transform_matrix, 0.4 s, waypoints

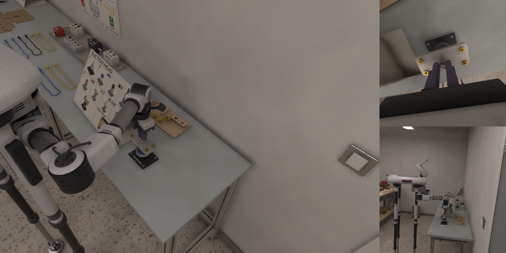R 504 -276 141, 0 0 -100, -35 -94 0, 15. Base. Camera -53 -735 935, 64 29 -71, 50 -86 10
matrix: 0.938 -0.345 0.004 0.504 -0.345 -0.938 0.001 -0.276 0.004 -0.002 -1.000 0.141; gripper: 0.015
base: 0.000 0.000 0.000

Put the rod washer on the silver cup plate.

matrix: 0.939 -0.345 0.004 0.503 -0.345 -0.939 0.001 -0.276 0.004 -0.002 -1.000 0.126; gripper: 0.010
